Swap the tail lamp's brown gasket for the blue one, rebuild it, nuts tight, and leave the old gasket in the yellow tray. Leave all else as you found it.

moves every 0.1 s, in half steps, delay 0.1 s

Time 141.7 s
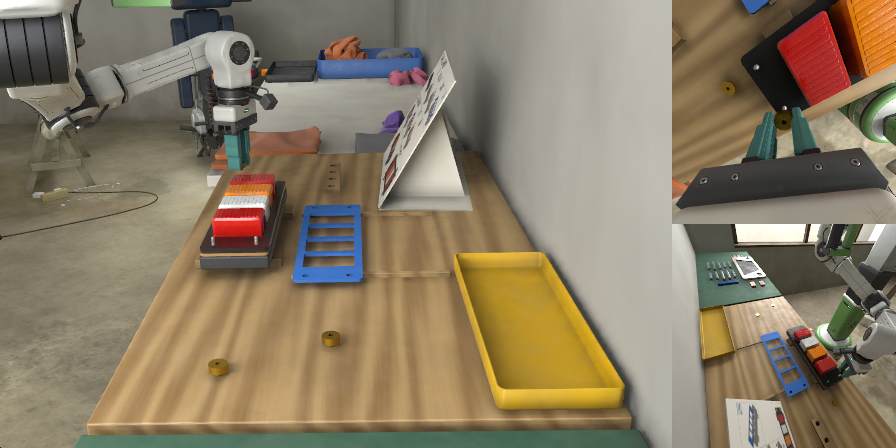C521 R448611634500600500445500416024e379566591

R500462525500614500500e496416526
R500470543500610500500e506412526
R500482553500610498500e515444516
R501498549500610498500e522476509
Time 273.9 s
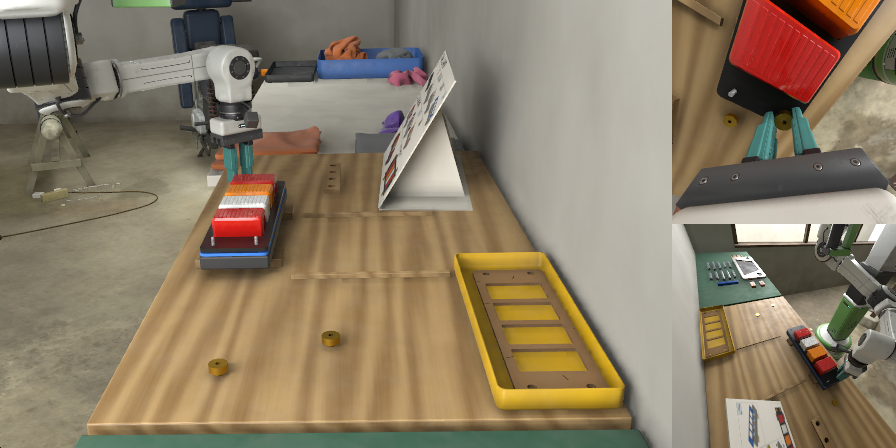C521 R448621633500600500410500456024e377560592

R500500500502622500500e497486503
R500500500500622500500
R500500500500622500500e499484504
R500500500500622500500
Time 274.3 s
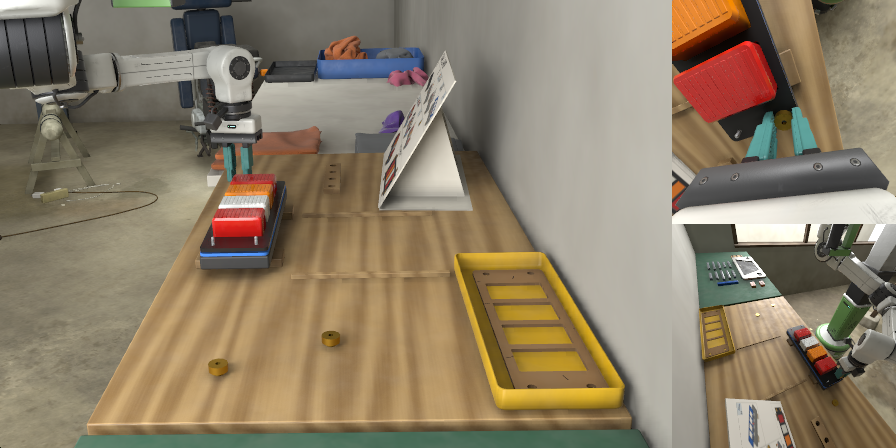C521 R448621633500600500409500542024e377557593

R500500500500622500500e499482504
R500500500500622498500
R500500500500622498500
R500500500502622500500e501484504
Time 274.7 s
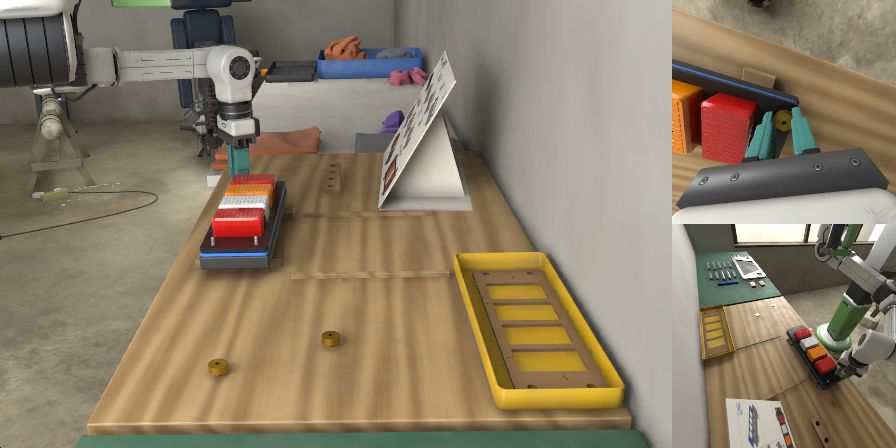C521 R448621633500600500475500597024e376554593

R500498500502622500500
R500498500500622500500
R500498500500622498500e498490501
R500498498500622498500
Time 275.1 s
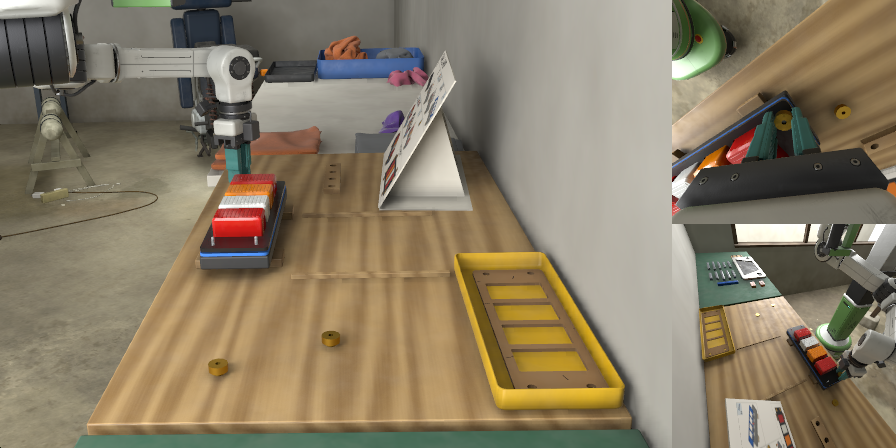C521 R448621633500600500560500580024e377552594

R500498498502622500500
R500498498502622500500e500488502
R500498498500622498500
R500498498500622500500e500490502
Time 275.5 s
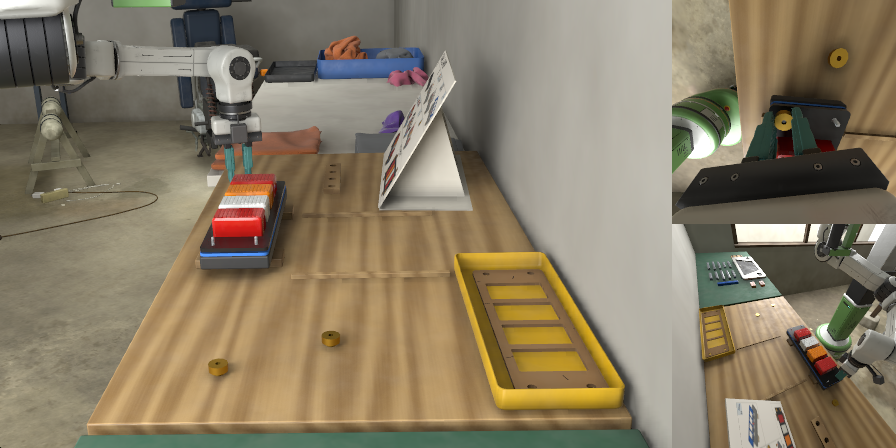C521 R448621634500600500600500504024e377550594

R500498498500614500515
R500498498500572500508
hold
R500498498500504500500
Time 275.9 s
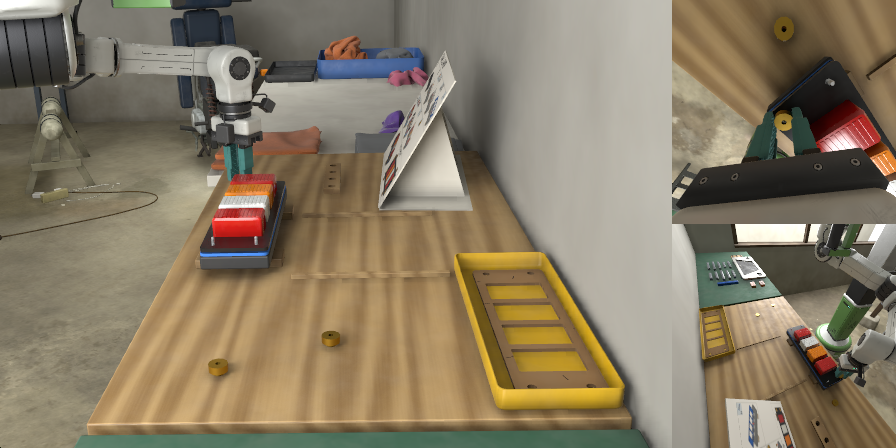C521 R448621633500600500582500442024e377549595

hold
hold
R498500501500492500500
R500500502500450500500e500498500
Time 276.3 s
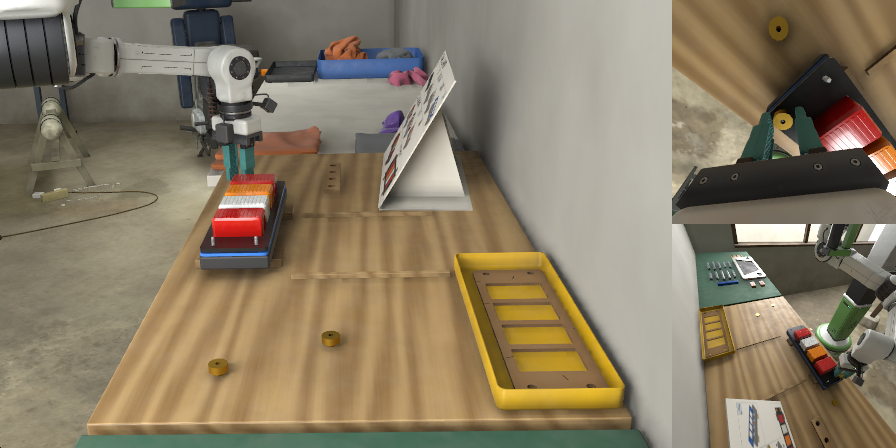C521 R448621633500600500582500443032e377549595

R500500500500406500500
R500500500500384500500
R500500500498378500500e499508498
R498500500498378500500
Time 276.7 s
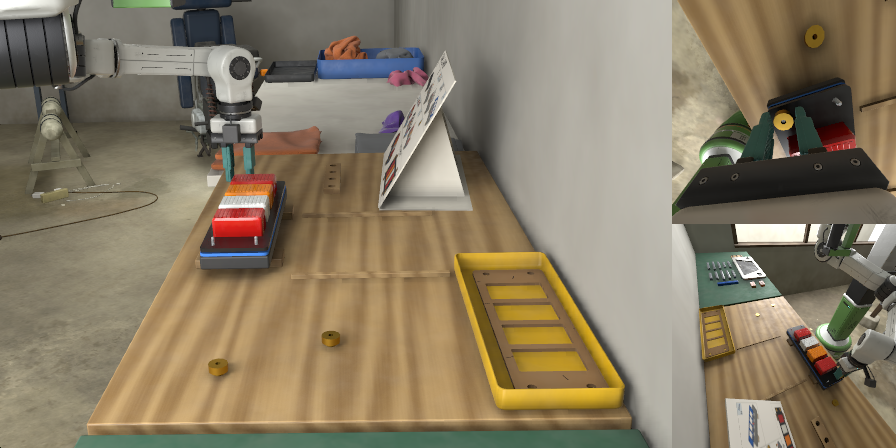C521 R448621633500600500600500506032e377550594

R500498500500378500500
R500500498500378500500e497508497
R500500498500378500500
R500500500500378500500e499508498
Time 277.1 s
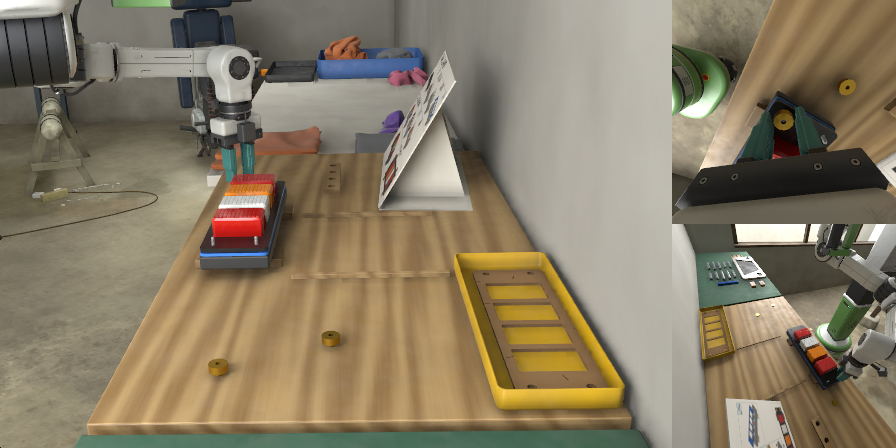C521 R448621633500600500558500581032e376552594

R500500500498378500500
R498498500498378501500e502508499
R500500500500378502500
R502500500500378500500e500510498
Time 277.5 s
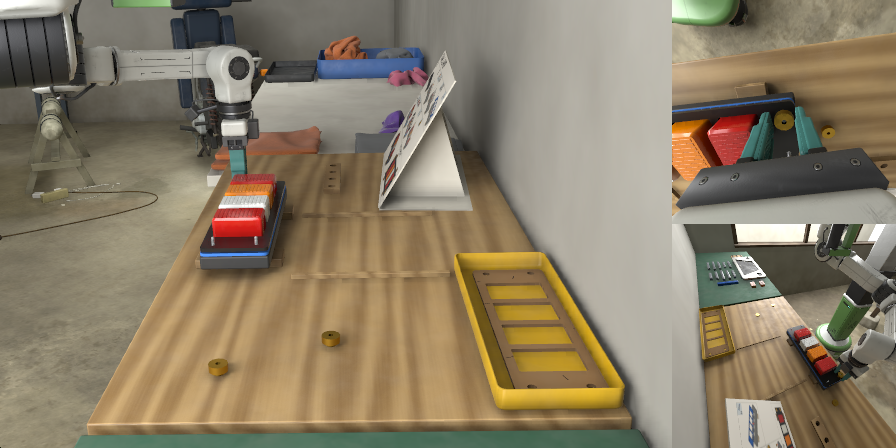C521 R448621633500600500473500596032e377555593

R500500500500378500500
R498498500500378500500
R500498498500380500500e501512496
R498500500498378500500
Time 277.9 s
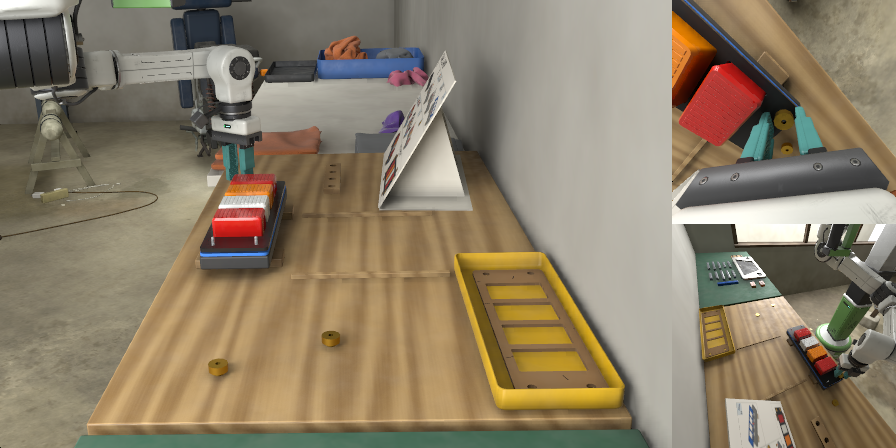C521 R448621633500600500408500540032e376558593

R500500500498378500500e501512496
R500502500500378500500
R500498500500378500500
R500498500500378500500e503516497
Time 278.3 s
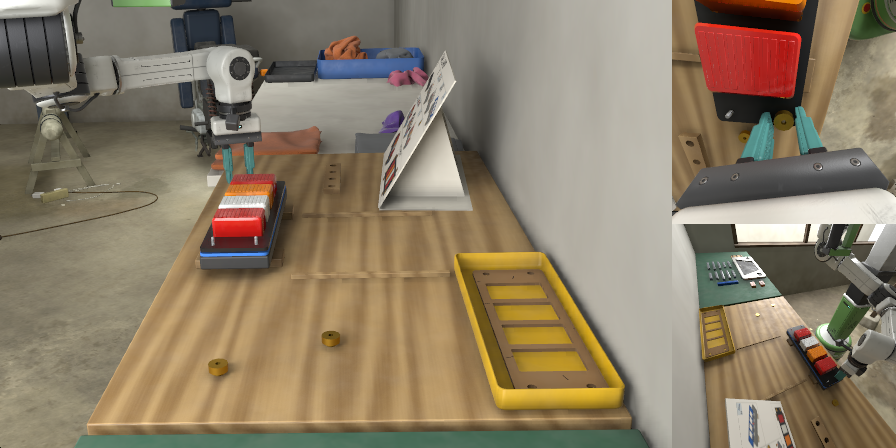C521 R448621633500600500411500454032e377561592

R500500500500378500500
R500500500500380500500
R500500498498388500468e503516495
R500500500500428500500
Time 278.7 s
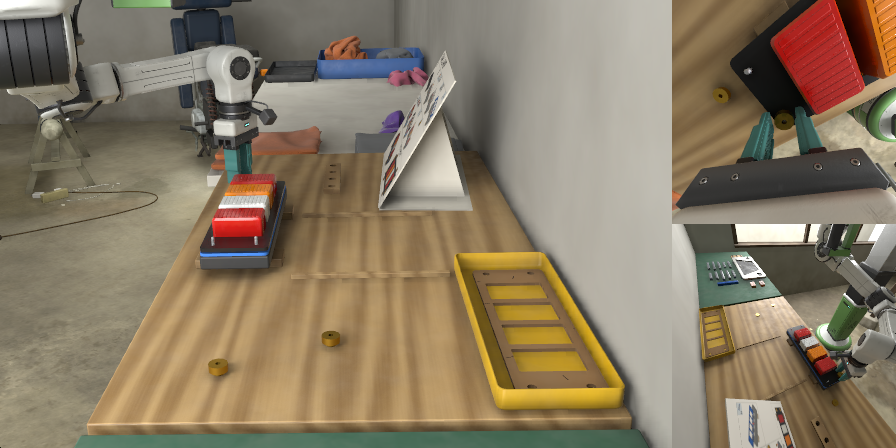C521 R448621633500600500479500402032e378565590

R500498500500472500500
hold
hold
hold
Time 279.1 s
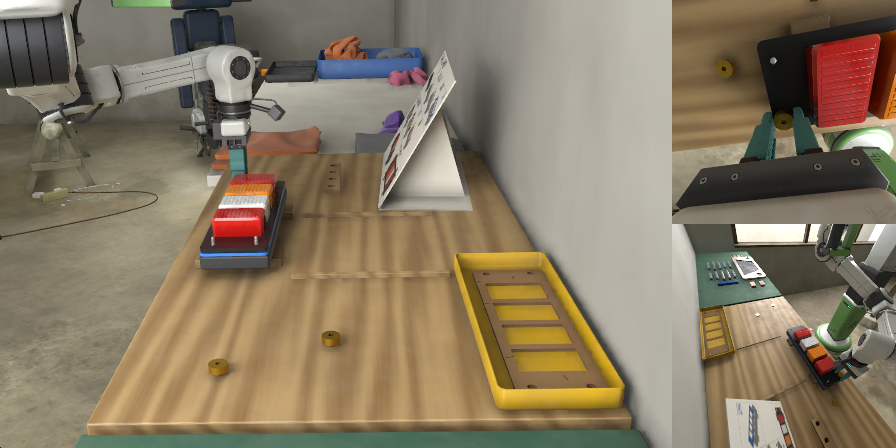C521 R448621633500600500501500400025e378565590

hold
hold
R500500500500550500500
R500500500500598500500
R500500500500620500500e496476507
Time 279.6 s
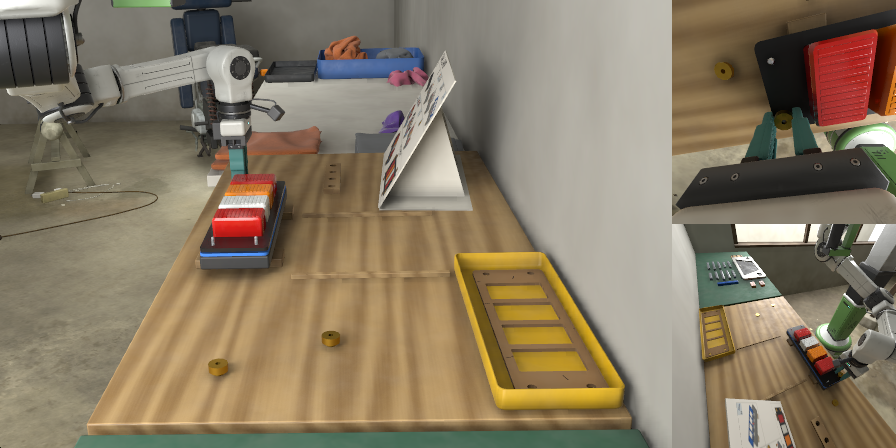C521 R448621633500600500477500403025e378564591

R500500500502622500500
R500500500502622500500
R500500500502620500500e497480505
R500500500500622498500
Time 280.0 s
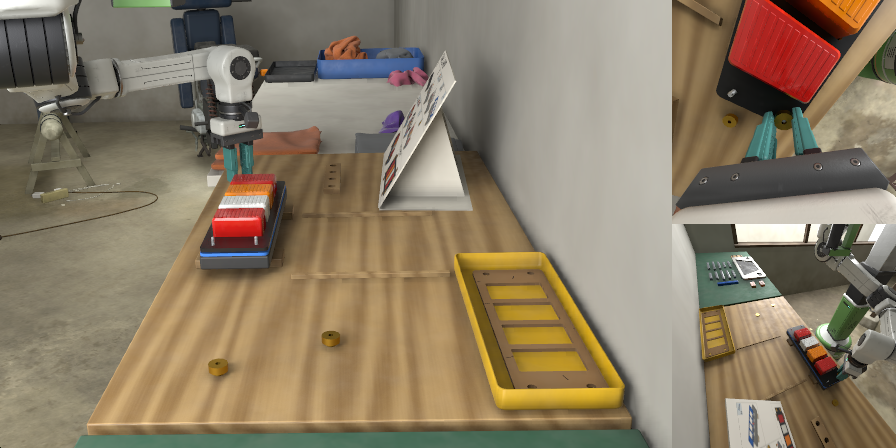C521 R448621633500600500410500456025e377560592

R500500500500622498500
R500500500500622500500e497484503
R500500500502622499500
R500500500502622499500e497484503
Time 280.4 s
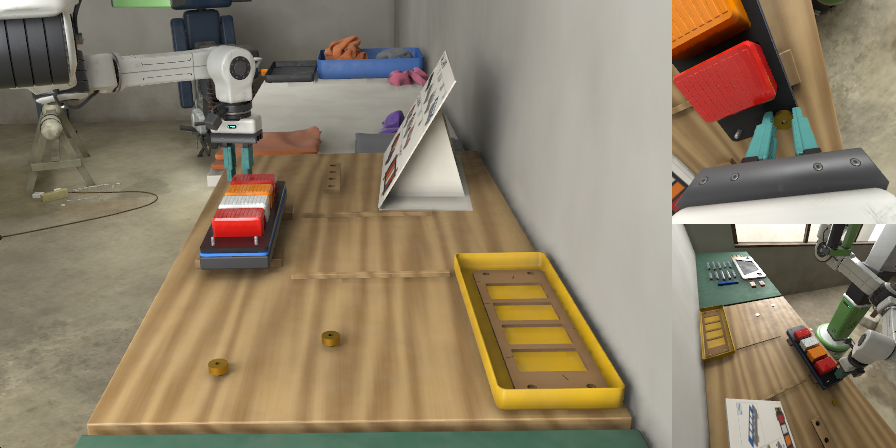C521 R448621633500600500409500542025e377557593

R500500500500622500500
R500500500500622500500
R500500500500622500500e501484504
R500498500500622500500
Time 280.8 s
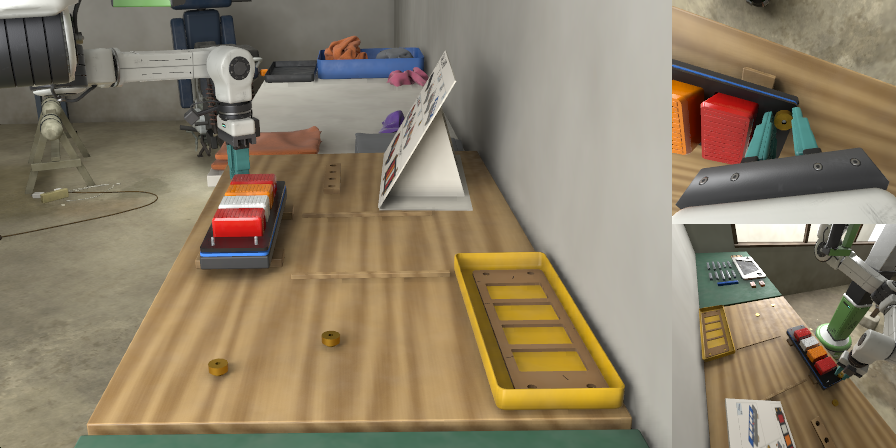C521 R448621633500600500475500597025e376554594

R500498500500622500500
R500498500502622500500e498488501
R500498500502622499500
R500498498500622498500e498490501
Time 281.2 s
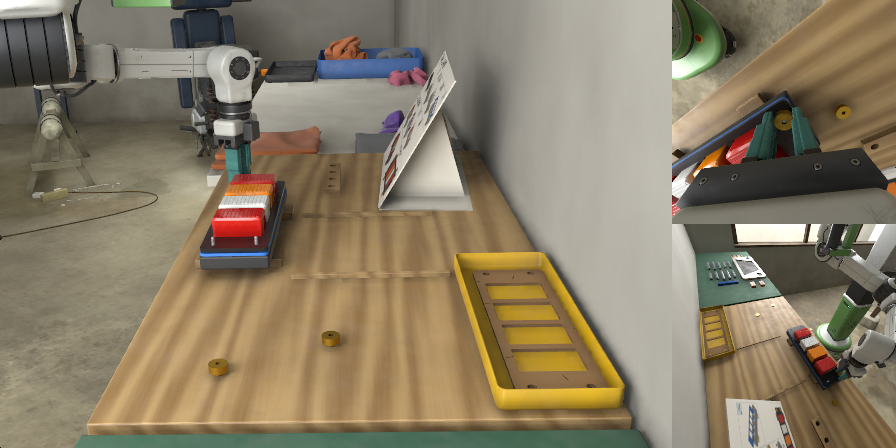C521 R448621633500600500568500573025e377552594

R500498498500622498500
R500498498500622498500e498488501
R500498498500622498500
R500498498500622498500
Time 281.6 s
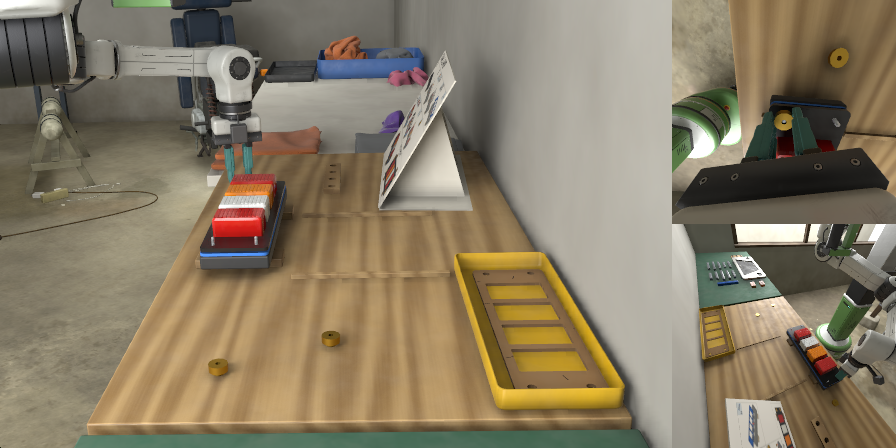C521 R448621633500600500600500504025e377549595

R500498498500614498514e500490502
R500498498500572498507
R500498500500528498500
hold
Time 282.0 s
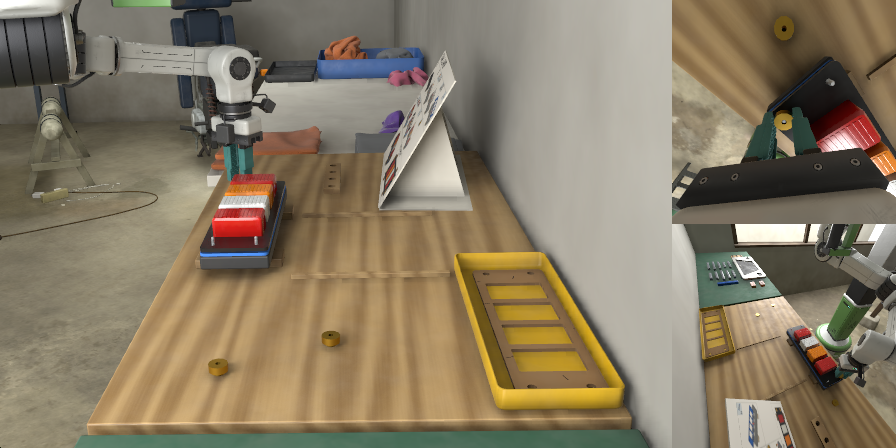C521 R448621633500600500582500443028e377548595

R500500500500492500500
R500500498500450500500
R500500500500404500500
R498500500500382500500e497510497
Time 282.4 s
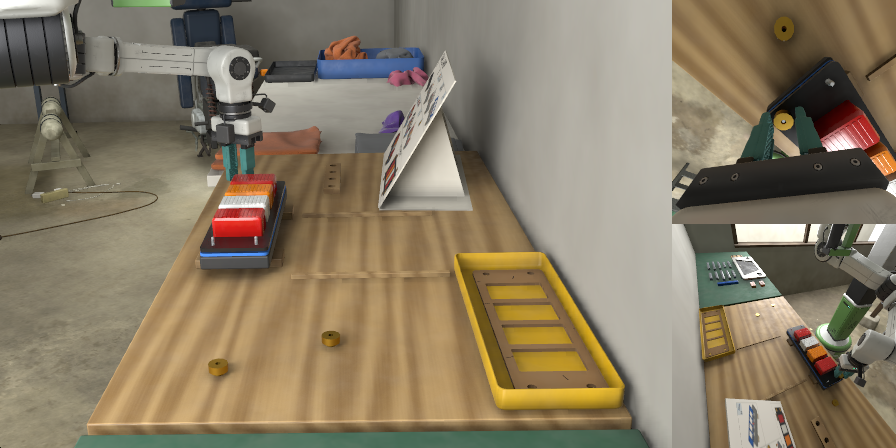C521 R448621633500600500596500473032e377549594

R498500500500378500500
R500498500500378500500e502504500
R500500500498378500500
R500500500498378500500e499508498
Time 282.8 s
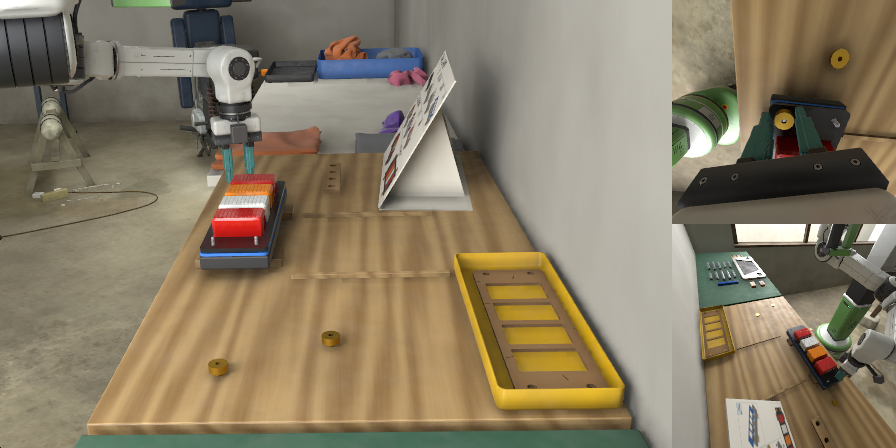C521 R448621633500600500587500549032e376551594

R500500500500378500500
R500500500500380502500e500506498
R500500500500380500500
R500498500500378500500
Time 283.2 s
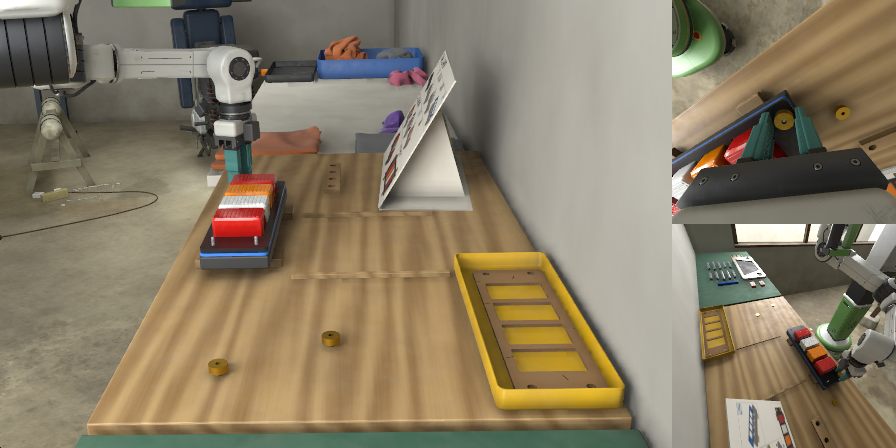C521 R448621633500600500518500598032e376553594

R500498500498378500500e500510498
R500500500498378500500
R498500500500378500500
R500500498500378500500e499514496
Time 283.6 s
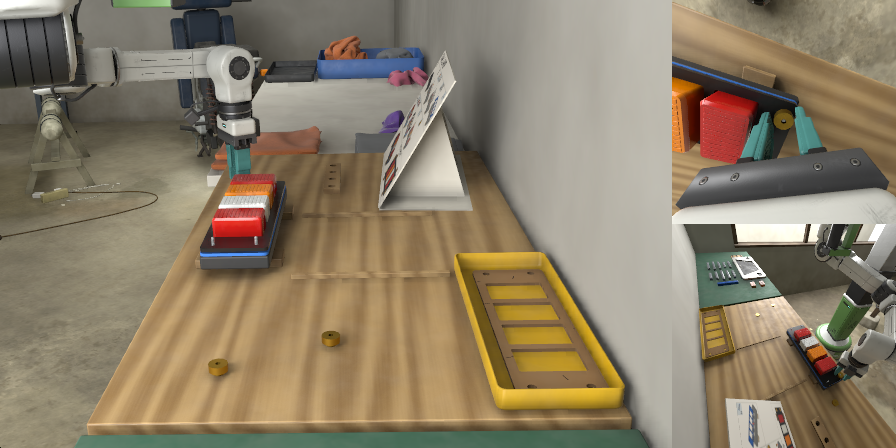C521 R448621633500600500426500568032e376556593

R500498500498378500500
R500500500498378501500e503512497
R500500500500378500500
R500500500500378500500e501514496
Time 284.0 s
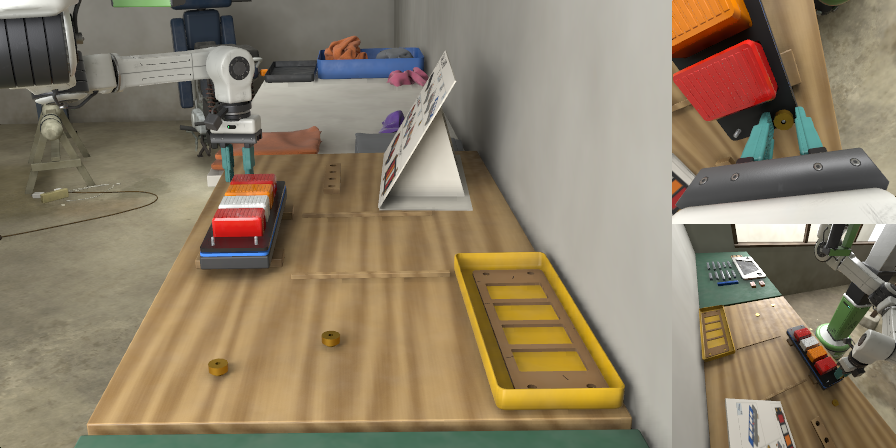C521 R448621633500600500401500485032e377559592

R499500498498378500500
R500498500500378500500e503514497
R500500500500378500500
R500500500500380500500e503518495
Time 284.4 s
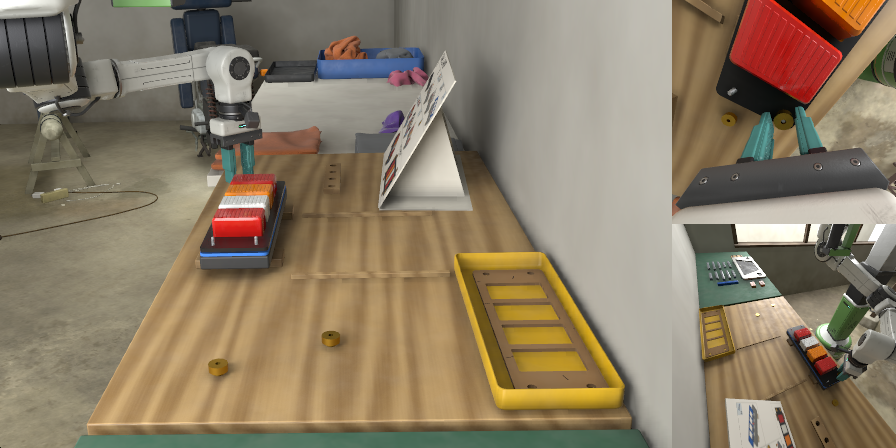C521 R448621633500600500440500420032e377563591

R500500500500388500468
R500500498500428500500
R500500500500472500500
hold
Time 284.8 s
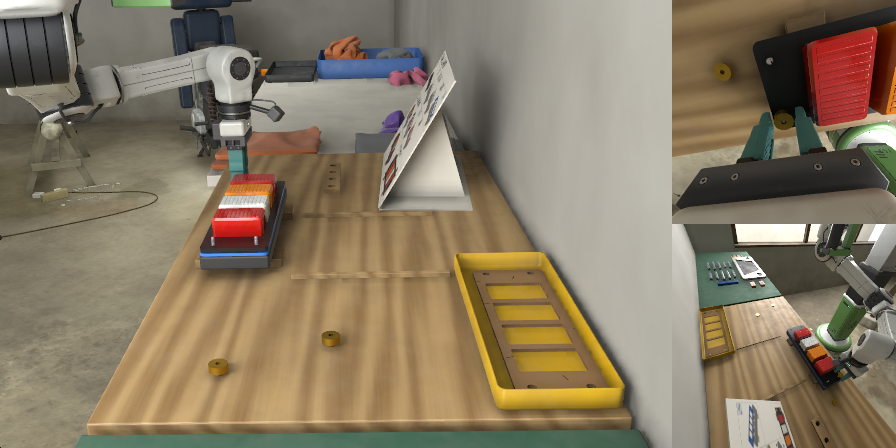C521 R448621633500600500501500400032e378566590

R500498500
hold
R500498500500508500500
R500498500500550500500e497484505
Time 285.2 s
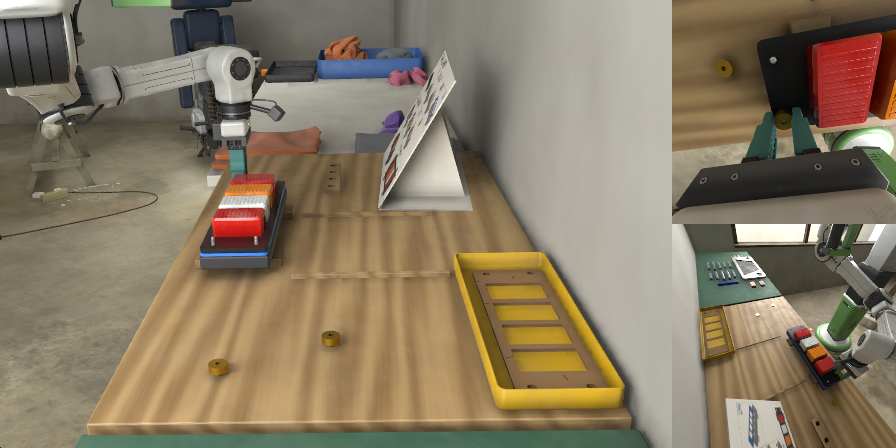C521 R448621633500600500501500400024e378566590

R500498500500594500500
R500498500500616500500
R500498500500620500500e497480505
R500498500500622500500
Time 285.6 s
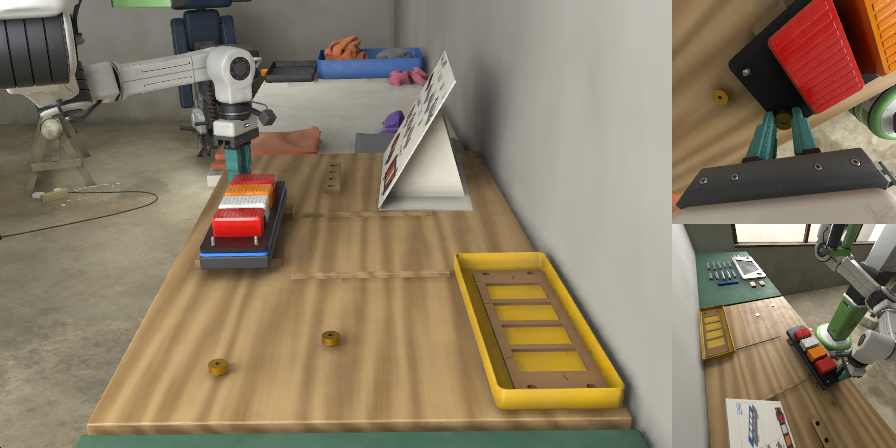C521 R448621633500600500438500421024e377562591

R500498500500622500500e497478505
R500498498500622500500
R500498498500622500500e499478506
R500498500500622498500
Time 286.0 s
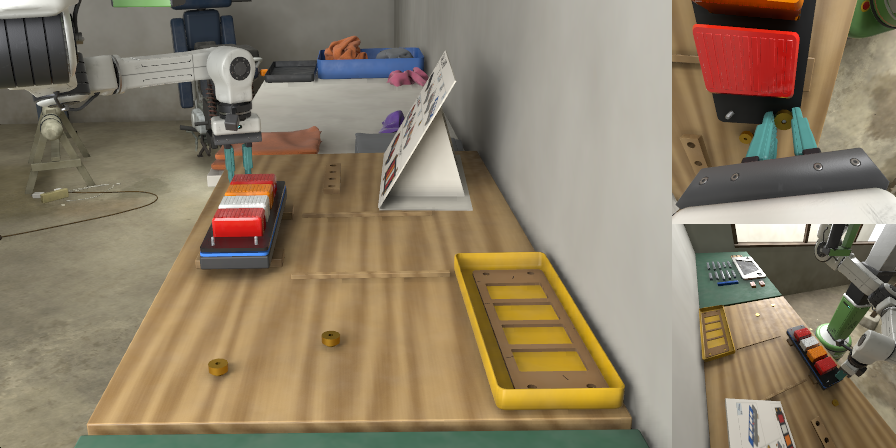C521 R448621633500600500400500498024e377558593

R500498500500622498500
R500498500502622499500e497486503
R500498500502622499500
R500498500500622500500
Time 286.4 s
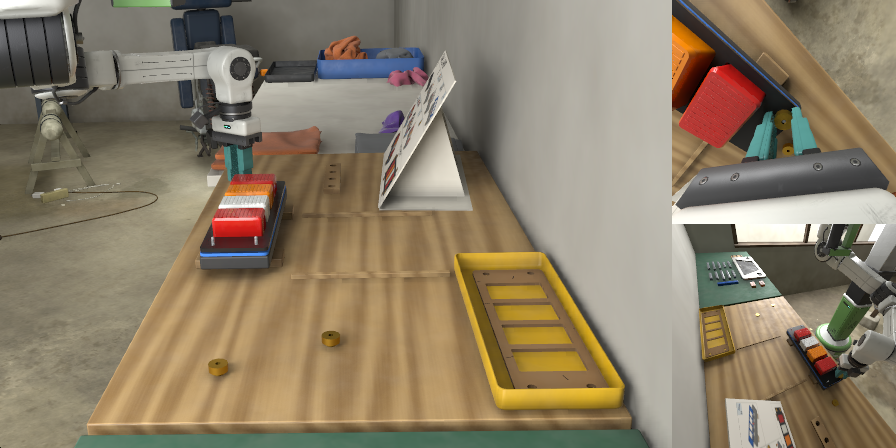C521 R448621633500600500436500577024e376555593

R500498500500622500500e501482504
R500498500500622500500
R500498500502622500500
R500498500502622499500e496490501
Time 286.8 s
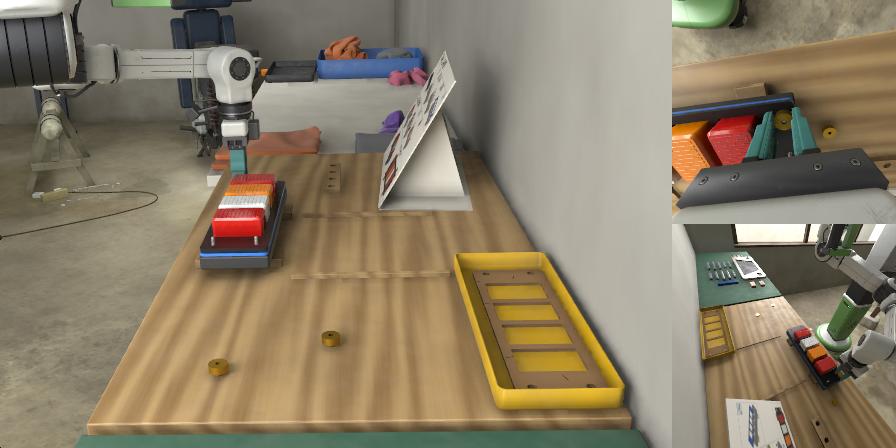C521 R448621633500600500519500598024e377553594

R500498500500622498500
R500498500500622498500
R500498500502622500500e500488502
R500498500502622499500
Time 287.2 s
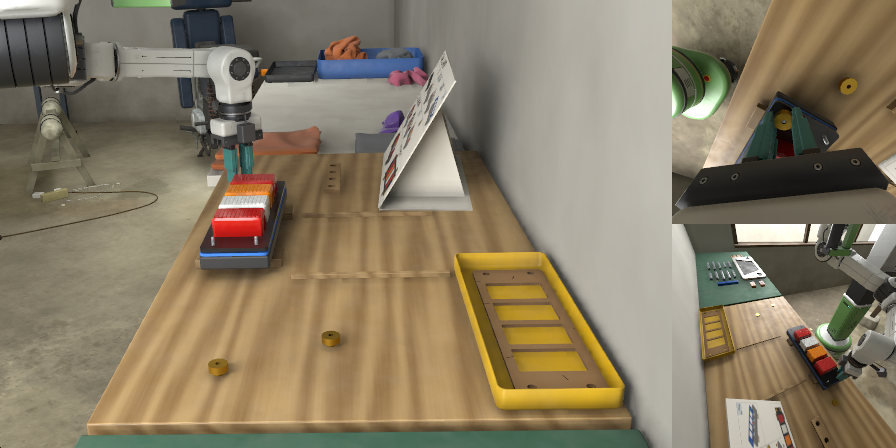C521 R448621633500600500593500537024e377551594

R500498500500624498500e498488501
R500498500500624500500
R500498500502618500500
R500498498500576500500
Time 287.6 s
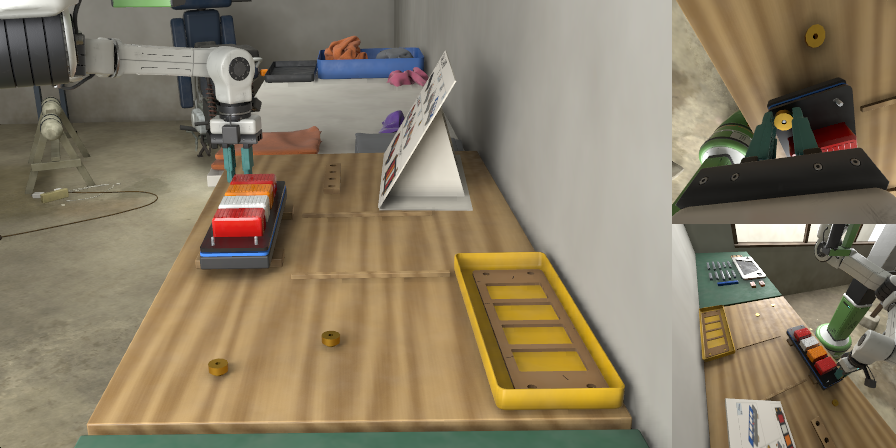C521 R448621633500600500593500463025e377549595

R500498500500530500500
hold
hold
R500498500500502500515
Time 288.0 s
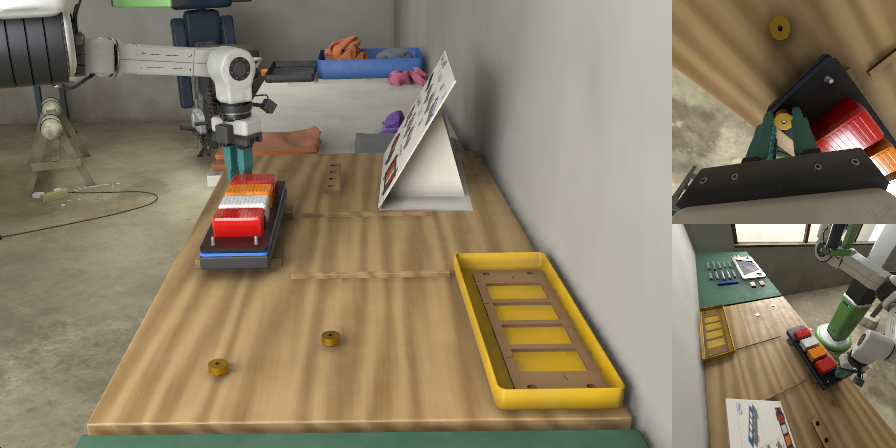C521 R448621633500600500582500443024e377549595

R500498500500502500509
hold
R500498500500500498500
hold
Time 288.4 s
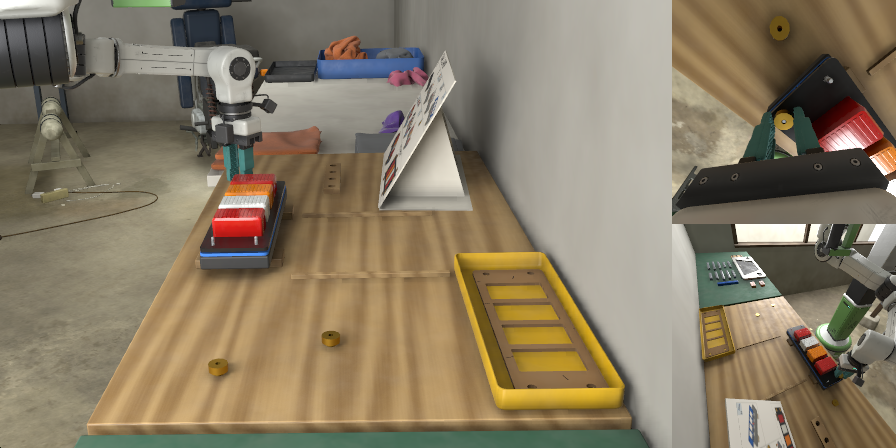C521 R448621633500600500582500442034e377549595

hold
R500496500500492500500
R500478500500454500500e498486501
R500458500500412502500e499474504
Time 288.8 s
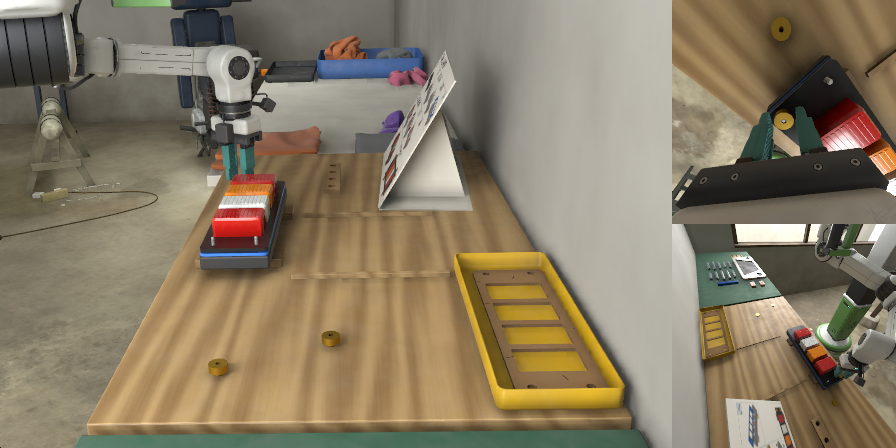C521 R448619633500600500589500454033e376548595

R500446500498392501500e499472504
R505446505498388500503e505474505
R521454523500386500500
R539466542500386500500
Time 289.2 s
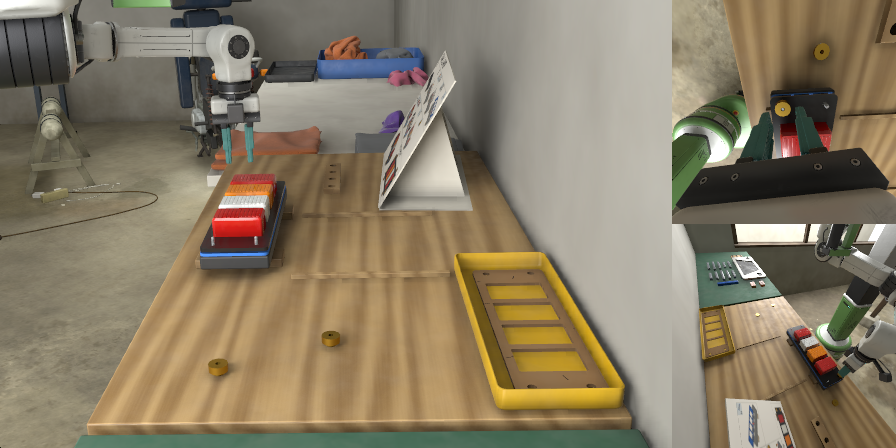C521 R450609636500600500595500532033e378543596

R553484554500388500500
R555502556500388500500e587498514
R551528553500388500500e586510508
R544552547500386500500e582526501
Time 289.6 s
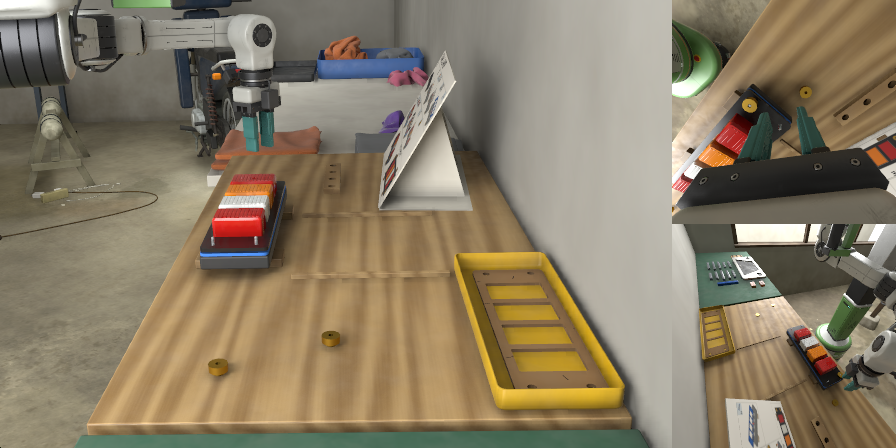C521 R461609647500600500541500591036e395543598

R533574535500386500500e571540496
R521582523502388500500e551544492
R509572512502388500500e534536494
R504556507502394500500
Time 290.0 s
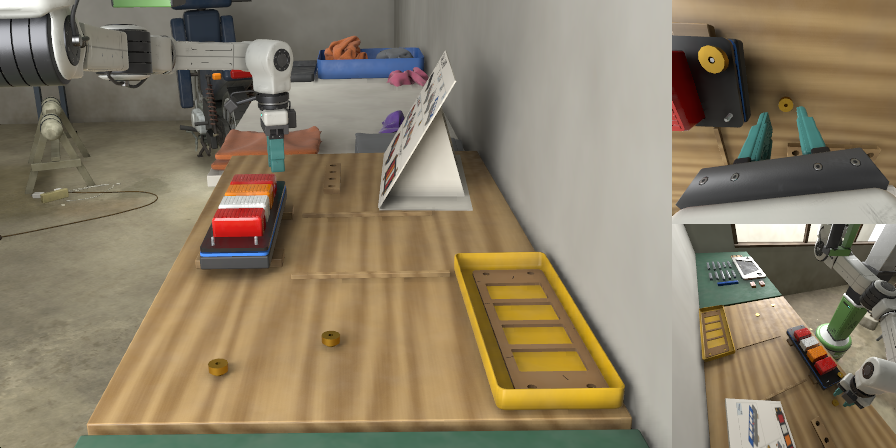C521 R466625653500600500451500587036e407551597

R501530502500432500500
R500510500
hold
hold
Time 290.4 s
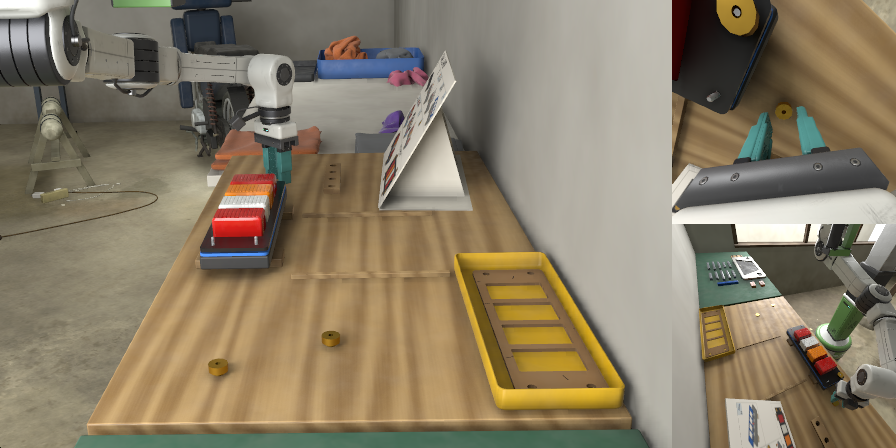C521 R467628653500600500435500576036e409554596

R500516500
R498532500502500500500
R500534498
R500524500
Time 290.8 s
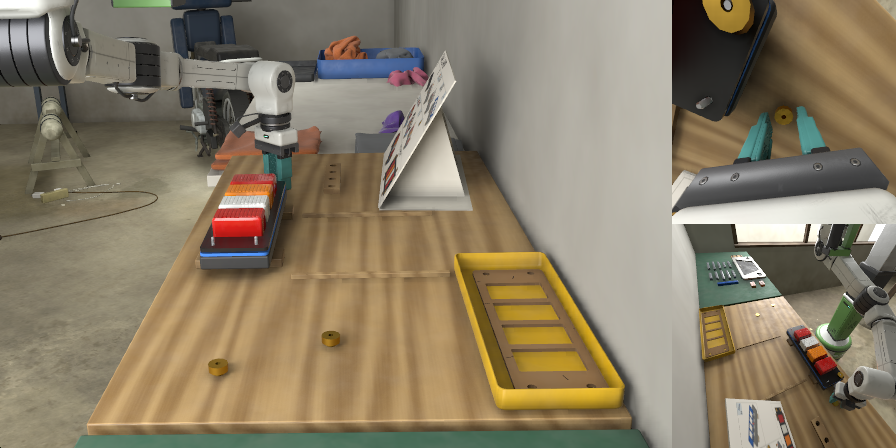C521 R467634653500600500435500576036e410556596

R500512500
hold
hold
R500500500500500500464
hold
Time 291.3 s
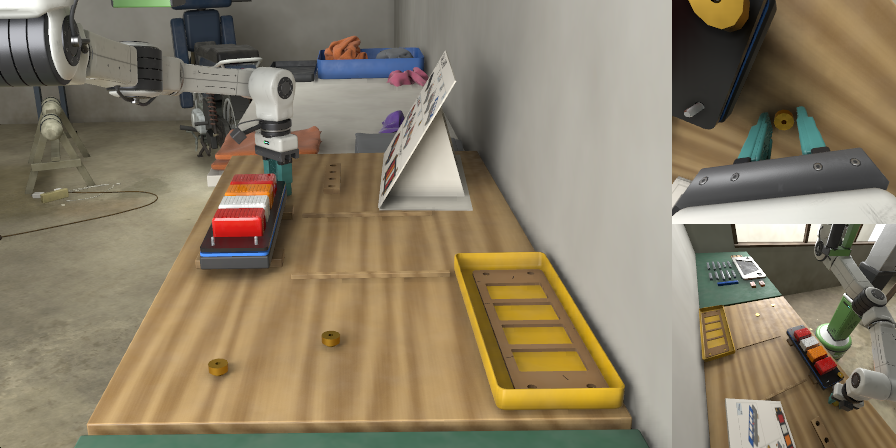C521 R467635653500600500435500576036e410557595

hold
hold
hold
hold
hold
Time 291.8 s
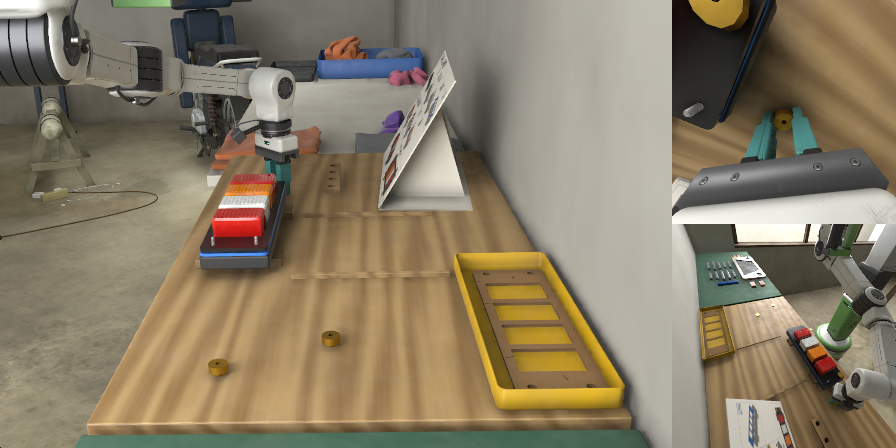C521 R467635653500600500435500576024e410557595

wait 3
R498488500
R498476500
R500464500
R500462498
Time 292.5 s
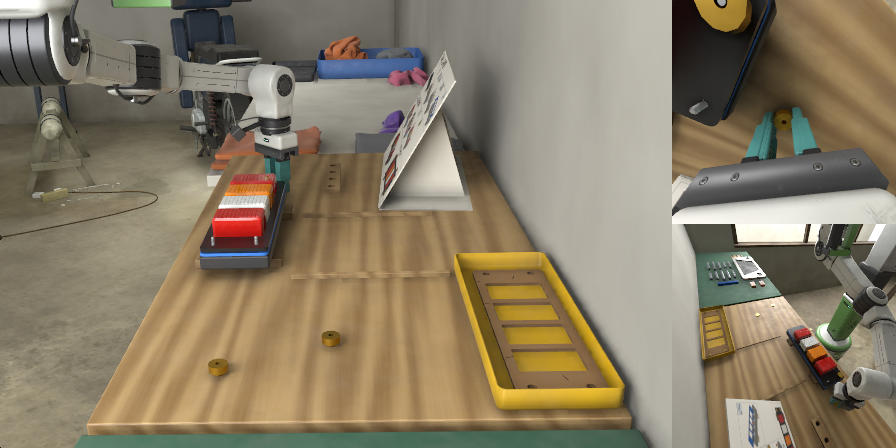C521 R466632653500600501435499576024e409555596

R500472500
hold
hold
hold
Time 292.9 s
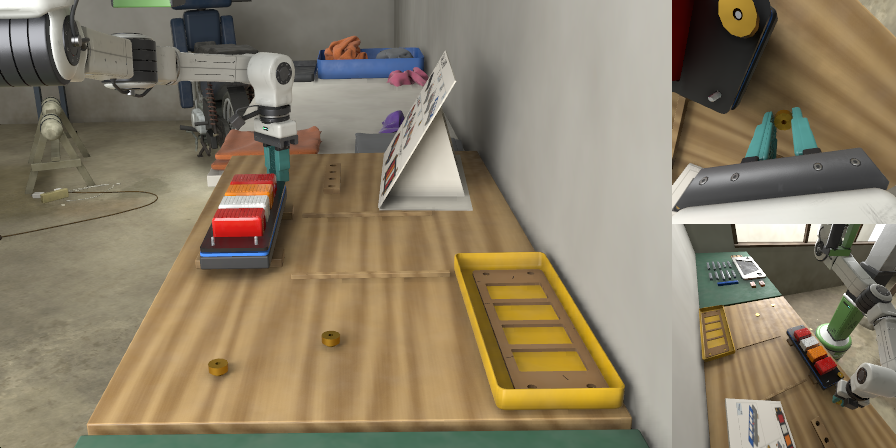C521 R466627653500600500435500576024e408554596

hold
R500476498500456500500
R499452496498414500500e485476505
R498428489498396500500e477462509
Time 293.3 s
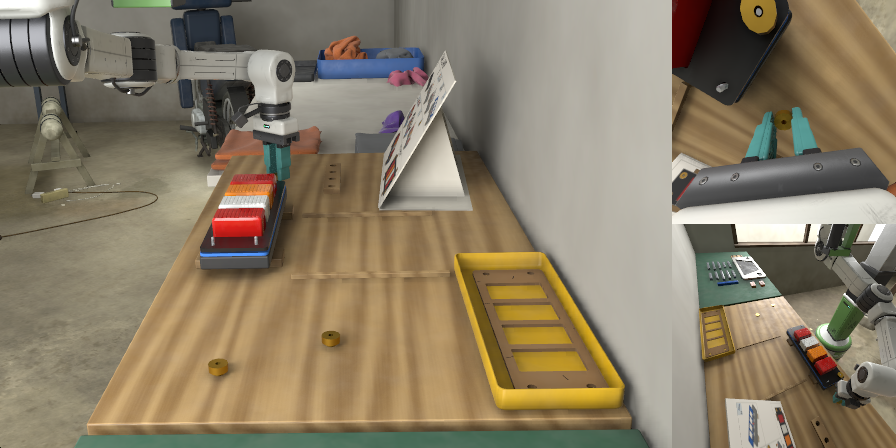C521 R466621652500600500410500544024e406552597

R500420482498394500500e470456507
R500420467500394500500
R498432456498398500500
R498460446498400500500
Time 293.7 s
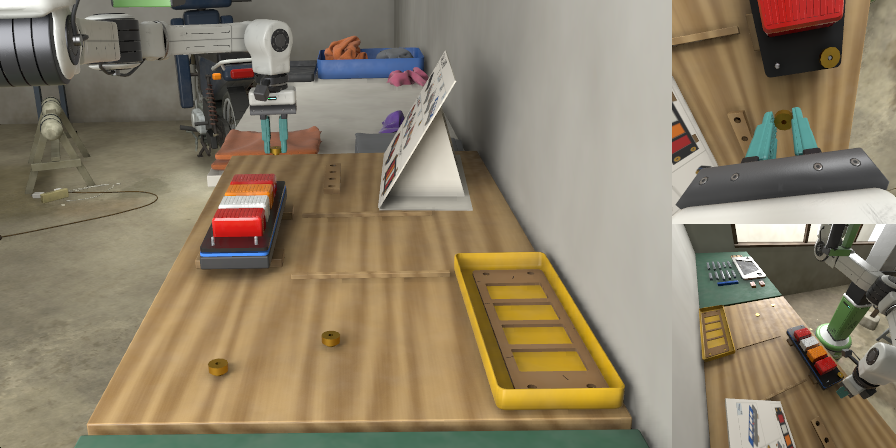C521 R466606645500600500404500471024e399544598

R500490438498402500500e462504497
R499516442498400500500e470512497
R499532452498396500500e477524494
R499544469498392500500e489532495
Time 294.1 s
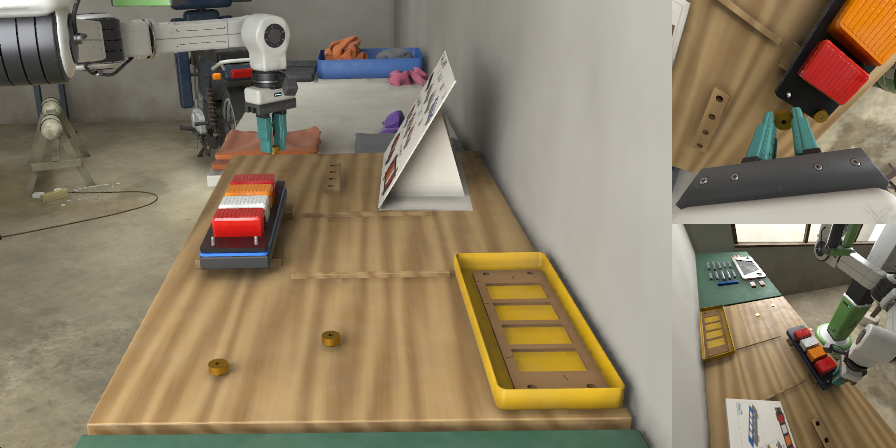C521 R466609635500600500441500419024e392546598

R501546486498394500500e499530496
R499534498500424500500
R500512500500466500500
hold
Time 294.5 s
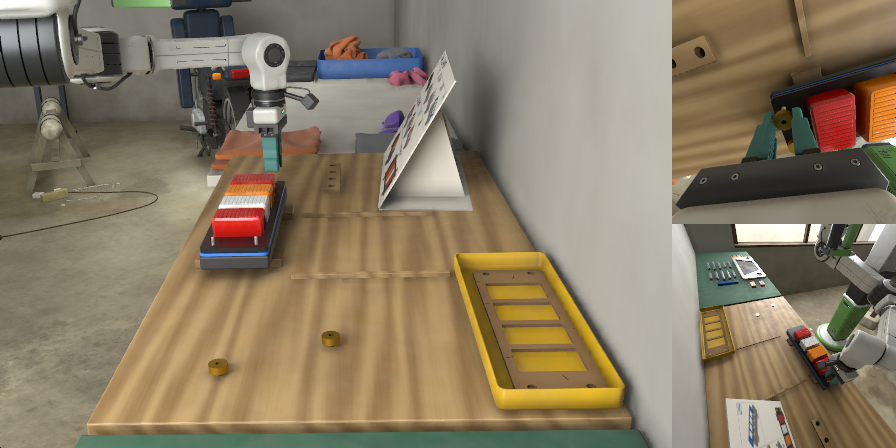C521 R466615633500600500491500400024e392551597

hold
R500506500
R500512502500498500500
R500514500
